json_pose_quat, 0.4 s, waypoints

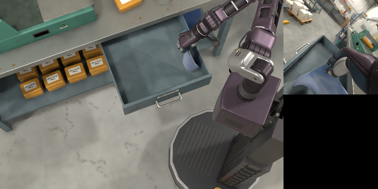R 323 -211 928, 2 2 -100, 74 67 3, 3, tips 13 29 105, 18 47 105, 3 43 106, -11 39 102, -23 40 92. Camera 147 504 2571, 15 -27 -95, -91 -41 -3
{"arm": {"position": [0.323, -0.211, 0.928], "rotation": [0.007, 0.405, 0.914, 0.012], "gripper": 0.003, "thumb": [0.013, 0.029, 0.105], "index": [0.018, 0.047, 0.105], "middle": [0.003, 0.043, 0.106], "ring": [-0.011, 0.039, 0.102], "little": [-0.023, 0.040, 0.092]}}

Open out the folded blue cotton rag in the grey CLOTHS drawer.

{"arm": {"position": [0.370, -0.255, 0.949], "rotation": [0.007, 0.396, 0.918, 0.013], "gripper": 0.000, "thumb": [0.014, 0.038, 0.102], "index": [0.017, 0.042, 0.103], "middle": [0.003, 0.039, 0.105], "ring": [-0.010, 0.039, 0.102]}}
